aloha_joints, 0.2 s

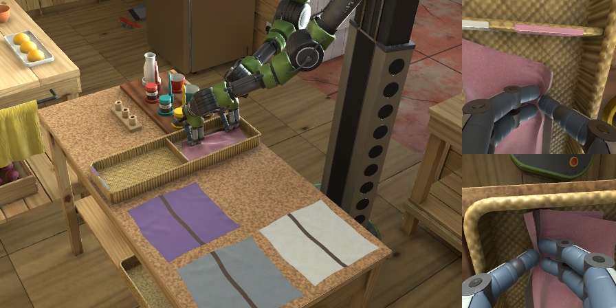R joints -35 6 71 -34 -89 -68, 430 -42 35, -2 7 -100, -30 95 7, 0, tips 0 -8 143, 12 8 145, -12 8 145. L joints -15 26 40 53 -53 89, 581 -1 35, 3 -11 -99, 23 -97 12, 0, tips 0 8 143, 12 -8 145, -12 -8 145. Torso joints 806. Base. Camera 1007 1490 1183, -28 -74 -61, -94 34 3
[-0.264, 0.449, 0.694, 0.928, -0.920, 1.558, 0.00, 0.000, 0.008, 0.143, 0.012, -0.008, 0.145, -0.012, -0.008, 0.145, -0.611, 0.107, 1.231, -0.598, -1.550, -1.185, 0.00, 0.000, -0.008, 0.143, 0.012, 0.008, 0.145, -0.012, 0.008, 0.145, 0.806, 0.000, 0.000, 0.000]

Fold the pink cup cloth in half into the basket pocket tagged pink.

[-0.259, 0.440, 0.714, 0.921, -0.930, 1.566, 0.18, 0.000, 0.021, 0.145, 0.012, -0.019, 0.146, -0.012, -0.019, 0.147, -0.616, 0.109, 1.232, -0.597, -1.556, -1.182, 0.18, 0.000, -0.020, 0.146, 0.012, 0.019, 0.147, -0.012, 0.017, 0.146, 0.806, 0.000, 0.000, 0.000]
